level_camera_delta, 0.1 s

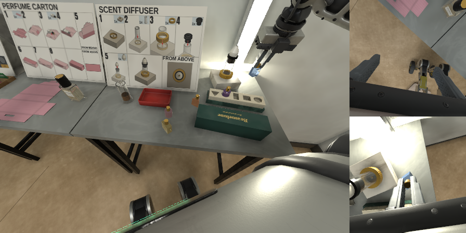R 336 233 452, 3 98 21, 99 0 -14, 13. L -479 91 167, 0 100 0, 94 0 34, 110. Base. Head -20 52. Camera 346, 0 78 62, 100 0 0

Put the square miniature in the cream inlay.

R492501469499510500496 L500500500 B500500500 E501500
